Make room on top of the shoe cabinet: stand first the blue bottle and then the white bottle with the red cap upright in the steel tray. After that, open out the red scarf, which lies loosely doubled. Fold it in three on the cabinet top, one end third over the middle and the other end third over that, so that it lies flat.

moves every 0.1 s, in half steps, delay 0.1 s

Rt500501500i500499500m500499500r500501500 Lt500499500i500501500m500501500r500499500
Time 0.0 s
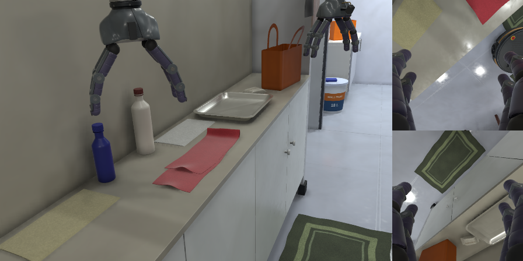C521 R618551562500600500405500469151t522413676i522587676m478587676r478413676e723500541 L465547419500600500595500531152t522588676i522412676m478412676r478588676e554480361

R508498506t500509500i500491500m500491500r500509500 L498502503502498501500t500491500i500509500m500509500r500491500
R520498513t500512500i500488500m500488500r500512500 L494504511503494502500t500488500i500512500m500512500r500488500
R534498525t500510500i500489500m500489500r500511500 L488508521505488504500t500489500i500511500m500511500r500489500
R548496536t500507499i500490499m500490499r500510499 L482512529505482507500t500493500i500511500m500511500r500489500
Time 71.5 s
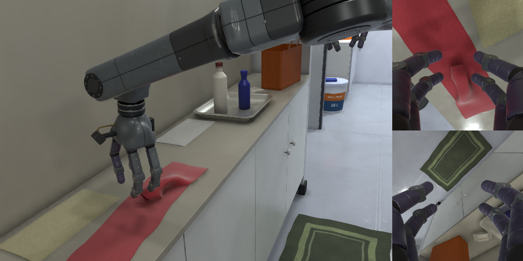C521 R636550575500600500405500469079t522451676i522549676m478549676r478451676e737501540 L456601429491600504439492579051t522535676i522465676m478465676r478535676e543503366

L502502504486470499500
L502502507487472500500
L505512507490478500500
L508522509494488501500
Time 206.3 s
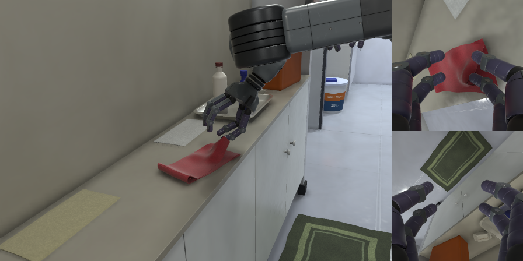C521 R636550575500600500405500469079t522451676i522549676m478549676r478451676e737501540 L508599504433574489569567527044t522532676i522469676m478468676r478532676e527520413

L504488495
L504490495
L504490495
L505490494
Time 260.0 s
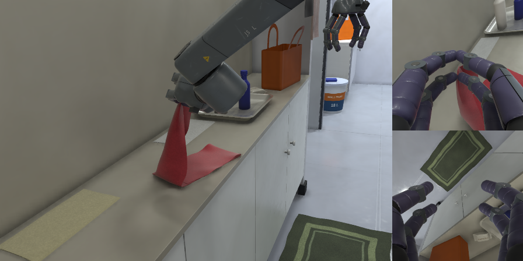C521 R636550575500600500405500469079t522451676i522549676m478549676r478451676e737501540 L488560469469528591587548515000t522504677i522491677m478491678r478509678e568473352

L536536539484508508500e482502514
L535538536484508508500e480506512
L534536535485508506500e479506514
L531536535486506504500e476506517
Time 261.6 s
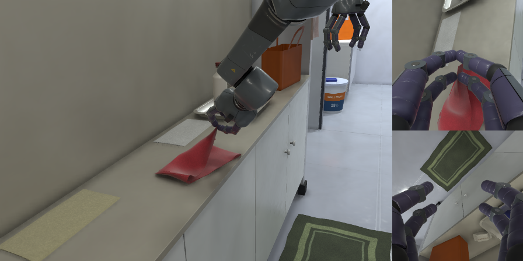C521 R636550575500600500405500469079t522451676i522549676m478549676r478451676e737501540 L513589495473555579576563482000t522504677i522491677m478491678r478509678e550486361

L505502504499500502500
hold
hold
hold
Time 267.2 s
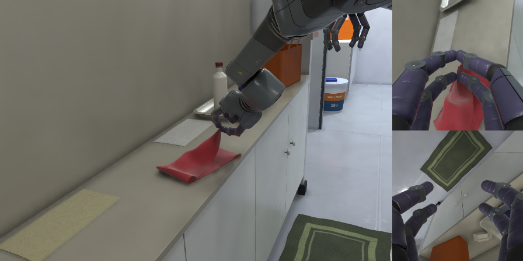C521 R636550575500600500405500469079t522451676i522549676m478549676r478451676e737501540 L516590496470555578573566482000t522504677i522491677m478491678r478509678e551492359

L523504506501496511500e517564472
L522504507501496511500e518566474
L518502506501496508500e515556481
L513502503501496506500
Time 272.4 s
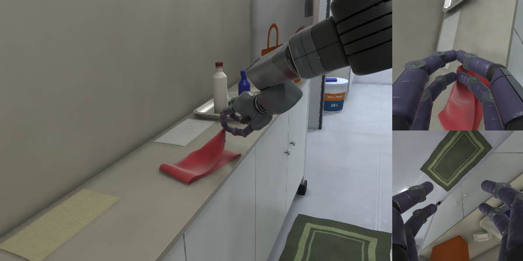C521 R636550575500600500405500469079t522451676i522549676m478549676r478451676e737501540 L520592500460551576566573485000t522504677i522491677m478491678r478509678e554512353

L484506520498500503500
L489508520498500503500
L496512515496500505500
L501516508495500506500
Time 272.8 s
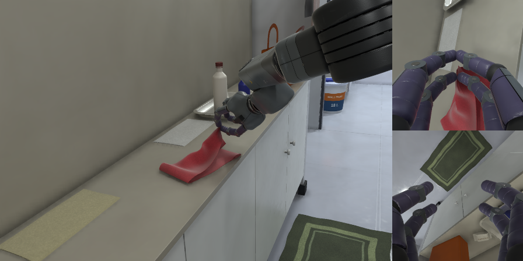C521 R636550575500600500405500469079t522451676i522549676m478549676r478451676e737501540 L516593504460551576565574484000t522504677i522491677m478491678r478509678e550514358

L506516505492500507500
L506516505492500507500
L509516505493500505500
L509514502492500504500
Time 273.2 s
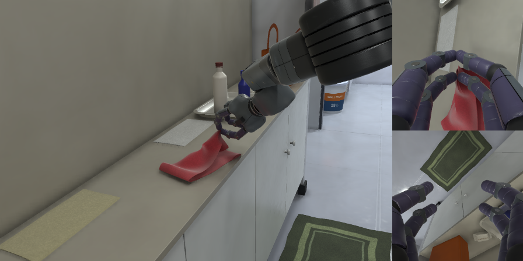C521 R636550575500600500405500469079t522451676i522549676m478549676r478451676e737501540 L517597506457553573561576480000t522504677i522491677m478491678r478509678e547515361

L508512499487502500500
L511512499484504498500
L513512500482504496500
L513512500482504496500
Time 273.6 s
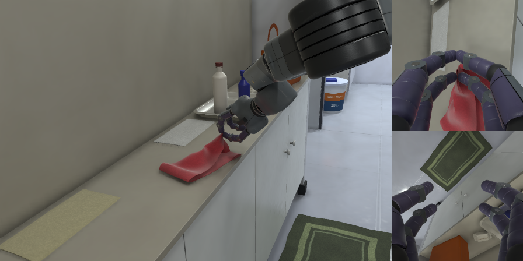C521 R636550575500600500405500469079t522451676i522549676m478549676r478451676e737501540 L519600506458559569561575473000t522504677i522491677m478491678r478509678e544513365

L511512499481504495500
L511512499482504496500
L510510500487504497500
L508508499490502497500
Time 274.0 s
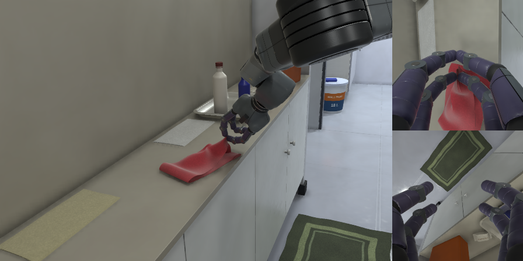C521 R636550575500600500405500469079t522451676i522549676m478549676r478451676e737501540 L522603505462569561562569461000t522504677i522491677m478491678r478509678e540510369

L504504498494502498500
hold
L500498500
hold
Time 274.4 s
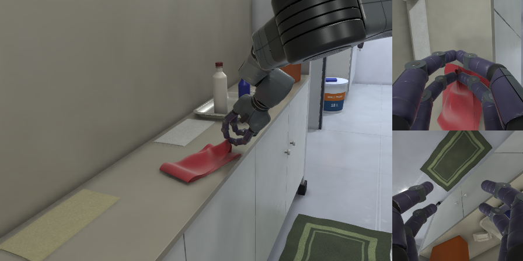C521 R636550575500600500405500469079t522451676i522549676m478549676r478451676e737501540 L523605505464572559562566457000t522504677i522491677m478491678r478509678e539510371

hold
hold
hold
L500500500
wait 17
L500496497504498498500
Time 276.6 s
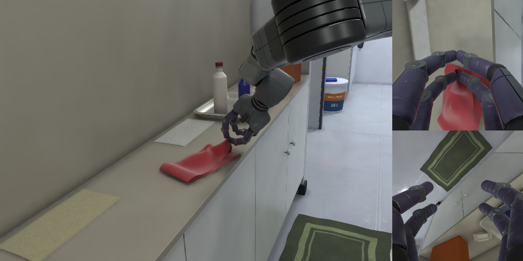C521 R636550575500600500405500469079t522451676i522549676m478549676r478451676e737501540 L523604505464572559562566457000t522504677i522491677m478491678r478509678e539510371

L498492496509498495500
L498486493515498491500
L497482490519498489500
L496478486523498487500
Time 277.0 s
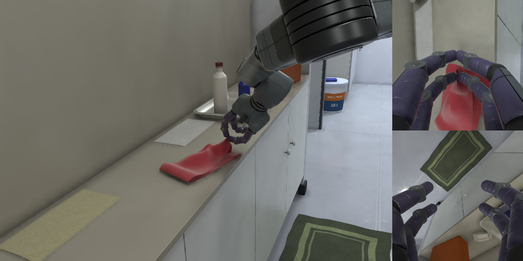C521 R636550575500600500405500469079t522451676i522549676m478549676r478451676e737501540 L522602504466569564566566464000t522504677i522491677m478491678r478509678e542510368

L496476486527498486500
L496476486527498486500
L494478488523498487500
L493480489520498491500
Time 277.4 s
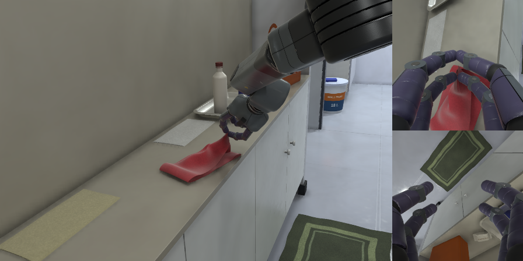C521 R636550575500600500405500469079t522451676i522549676m478549676r478451676e737501540 L522597502471559575573564477000t522504677i522491677m478491678r478509678e548508359

L492480491518496494500
L492478491516496492500
L493478489515496494500
L495484491512496494500
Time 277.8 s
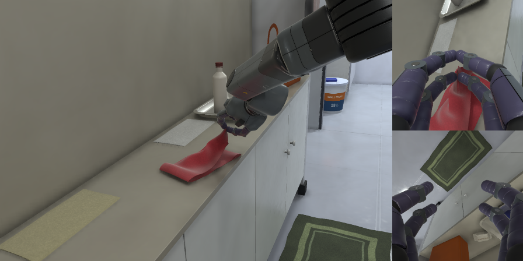C521 R636550575500600500405500469079t522451676i522549676m478549676r478451676e737501540 L520592500472552581577562486000t522504677i522491677m478491678r478509678e553507355

L497488495510498497500
L497494498506500499500
hold
hold
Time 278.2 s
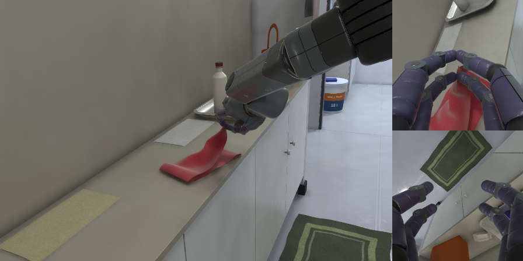C521 R636550575500600500405500469079t522451676i522549676m478549676r478451676e737501540 L519589499472546584579561492000t522504677i522491677m478491678r478509678e555507352

hold
hold
hold
hold
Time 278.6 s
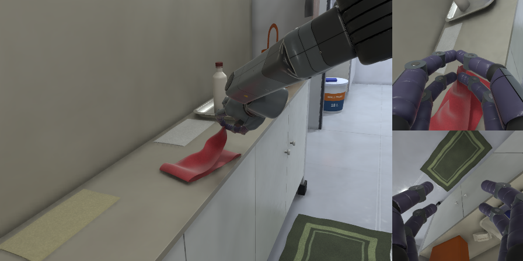C521 R636550575500600500405500469079t522451676i522549676m478549676r478451676e737501540 L519589499472546584579561492000t522504677i522491677m478491678r478509678e555507352

hold
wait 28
L503506500497502498500
L504512501495504496500
L505514504495506493500
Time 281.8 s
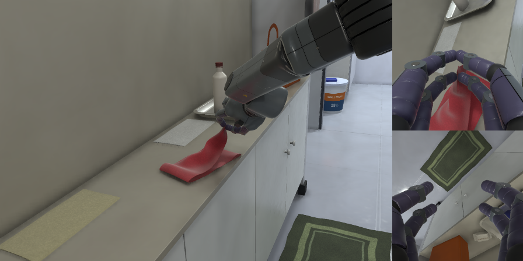C521 R636550575500600500405500469079t522451676i522549676m478549676r478451676e737501540 L519590499474548584579560490000t522504677i522491677m478491678r478509678e554506353

L505514504493508492500
L506516502492508494500
L508516503494508495500
L508514503495508493500
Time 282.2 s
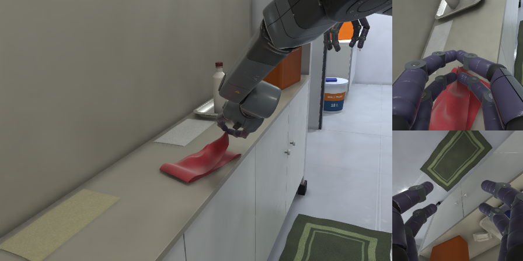C521 R636550575500600500405500469079t522451676i522549676m478549676r478451676e737501540 L521594499481553582581556483000t522504677i522491677m478491678r478509678e548494361

L506516502495506493500
L503510500494506495500
L500504500494506495500
L502504501492506494500
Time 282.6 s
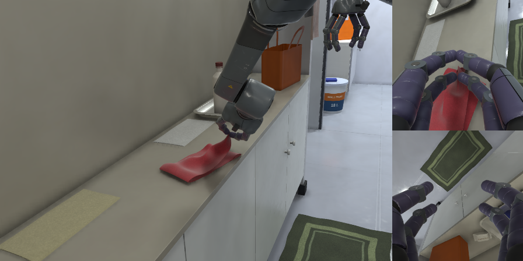C521 R636550575500600500405500469079t522451676i522549676m478549676r478451676e737501540 L522597500487557581583551477000t522504677i522491677m478491678r478509678e544485371

L503502502491506495500
L502502501491508495500
L502502501491508495500
L503504500491508495500
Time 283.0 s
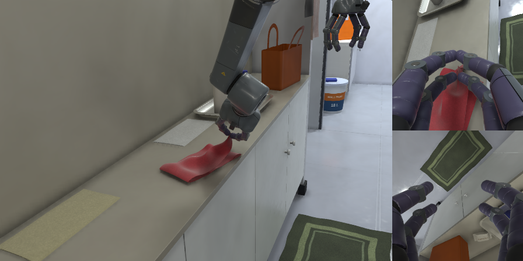C521 R636550575500600500405500469079t522451676i522549676m478549676r478451676e737501540 L522598500494563578583546469000t522504677i522491677m478491678r478509678e541474383

L502502501489508494500
L502504501488510493500e502456568
L503504502486512492500e504460572
L503504502485514490500
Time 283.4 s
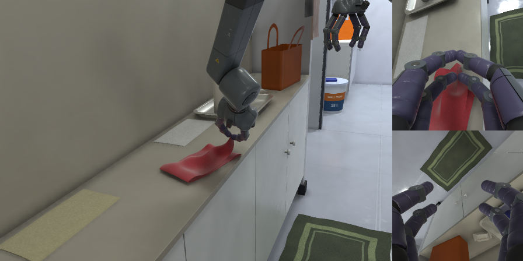C521 R636550575500600500405500469079t522451676i522549676m478549676r478451676e737501540 L523599500502569572583539460000t522504677i522491677m478491678r478509678e541465396

L500506503482516488500e511462593
L503508502479518488500
L503506502480516489500e517476595
L503504502485512490500
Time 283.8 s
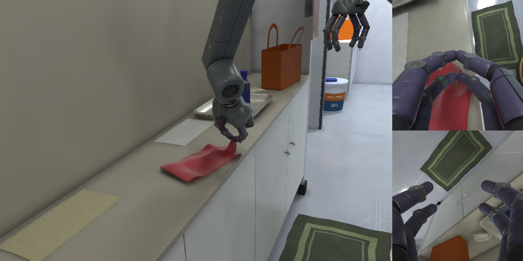C521 R636550575500600500405500469079t522451676i522549676m478549676r478451676e737501540 L524601500517578561580526445000t522504677i522491677m478491678r478509678e544457416

L502504501489508494500
L500502500492506497500
L500500500
hold
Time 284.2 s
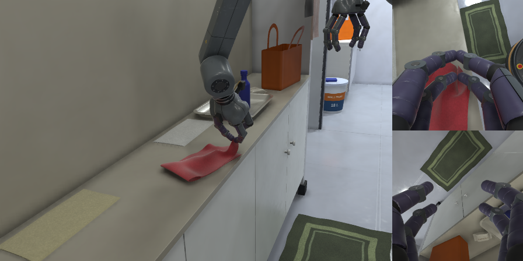C521 R636550575500600500405500469079t522451676i522549676m478549676r478451676e737501540 L525601500524581553577518439000t522504677i522491677m478491678r478509678e546455428

hold
hold
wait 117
L500502500497502498500
L502502501494506495500
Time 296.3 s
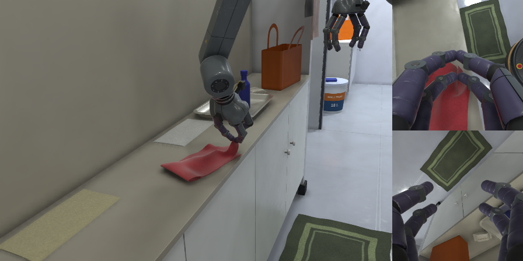C521 R636550575500600500405500469079t522451676i522549676m478549676r478451676e737501540 L525601500524581553577518439000t522504677i522491677m478491678r478509678e546455428

L502504504491508493500
L502508504486510489500
L502508504481514485500
L503510505480518484500
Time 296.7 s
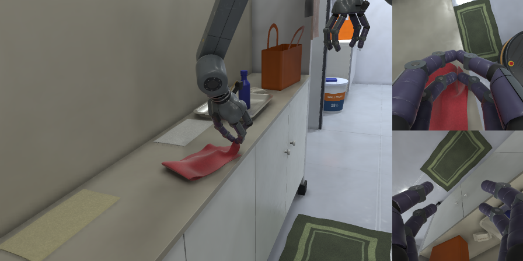C521 R636550575500600500405500469079t522451676i522549676m478549676r478451676e737501540 L525602500530583548575511435000t522504677i522491677m478491678r478509678e547456436

L502512507479518481500
L502512507478518480500
L503512505476518481500
L505512507478518483500
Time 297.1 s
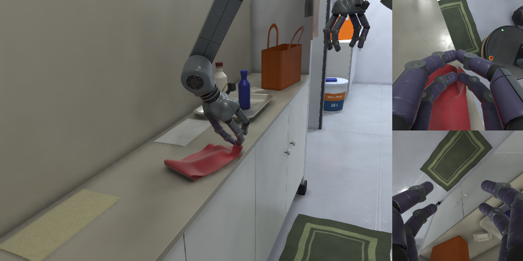C521 R636550575500600500405500469079t522451676i522549676m478549676r478451676e737501540 L526605501548584527564487424000t522504677i522491677m478491678r478509678e547463450

L505512507478516483500
L503512505480516484500
L503512505483514486500
L502510504486512489500
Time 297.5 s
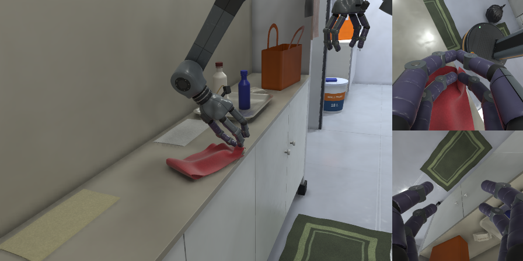C521 R636550575500600500405500469079t522451676i522549676m478549676r478451676e737501540 L528607502561579505551466421000t522504677i522491677m478491678r478509678e547474461

L503506502489508491500
L502504501494506495500
hold
hold
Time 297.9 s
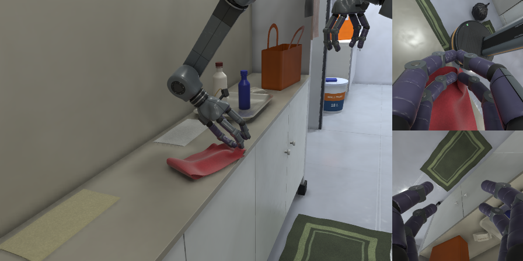C521 R636550575500600500405500469079t522451676i522549676m478549676r478451676e737501540 L528609502566575494543456421000t522504677i522491677m478491678r478509678e547482466

hold
hold
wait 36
L500498500t500484491i500523488
L500496500t500488493i500518491m500520490r500480490
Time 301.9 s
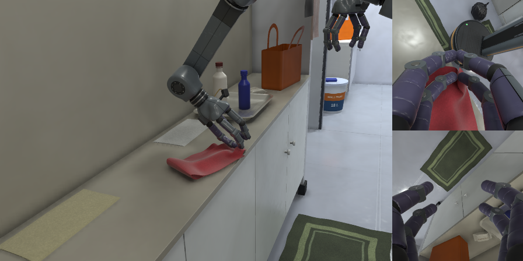C521 R636550575500600500405500469079t522451676i522549676m478549676r478451676e737501540 L528609502566575494543456421000t522504677i522491677m478491678r478509678e547482466

L503494500t500502498i500504496m500505496r500495496
L503494500t500503499i500502498m500502498r500498498
L500496500t500511499i500492499m500493498r500507498
L500496500498500499500t500504500i500497500m500497499r500503499
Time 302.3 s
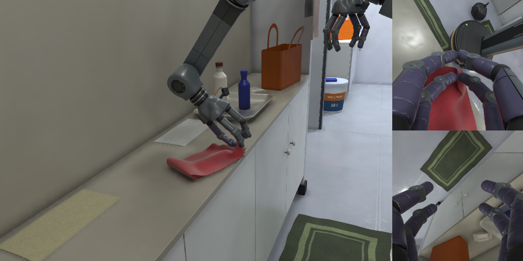C521 R636550575500600500405500469079t522451676i522549676m478549676r478451676e737501540 L528608502566575494543456421000t522508676i522491676m478490677r478510677e547481466

L500496500t500510500i500490500m500490499r500510499
L500494500t500504500i500495500m500495500r500505500
L500492500t500508500i500491500m500492500r500508500
L503492500t500504500i500495500m500496500r500504500
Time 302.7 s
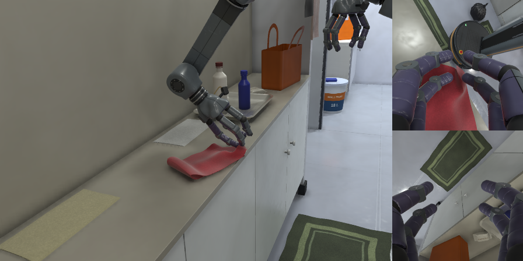C521 R636550575500600500405500469079t522451676i522549676m478549676r478451676e737501540 L528607502566575494542456421016t522518676i522482676m478482675r478518675e547481466

L501494498501500498500t500506500i500494500m500494500r500505500
L500494500t500499500i500499500m500499500r500501500
L499492502503498502500t500495499i500506499m500506499r500494499
L498490503505496507500t500497500i500503500m500502500r500498500
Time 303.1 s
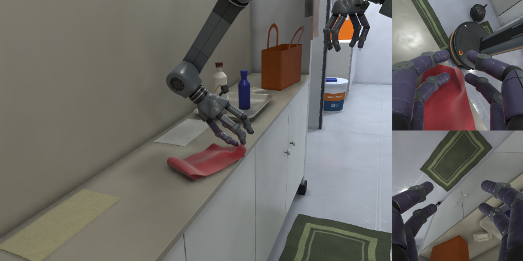C521 R636550575500600500405500469079t522451676i522549676m478549676r478451676e737501540 L528606502567574494542456421027t522523676i522477676m478477675r478523675e547480466

L498486503508492509500t500497499i500505499m500504499r500495499
L498482506511490512500t500492497i500511496m500511496r500489496
L497478508516488515500t500499500i500502500m500502500r500498500
L494476508518486519500t500504502i500496502m500496502r500504502e508442458
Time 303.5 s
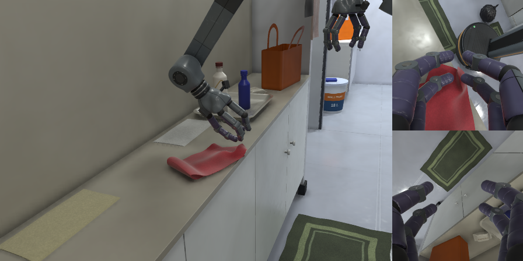C521 R636550575500600500405500469079t522451676i522549676m478549676r478451676e737501540 L527603504561579504551466421008t522514674i522487673m478487673r478513673e548473462

L493474509518486519500e509444453
L495476509518486516500e511450457
L495480509516486515500e510460465
L497484508513490513500e509468469
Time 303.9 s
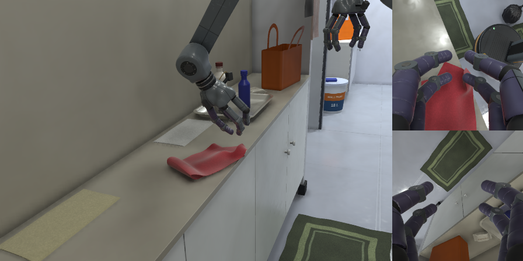C521 R636550575500600500405500469079t522451676i522549676m478549676r478451676e737501540 L526598506548585522563484424020t522520676i522481676m478481676r478519676e550461453

L498488506508494509500e506478477
L498492503505496507500
hold
L500498500
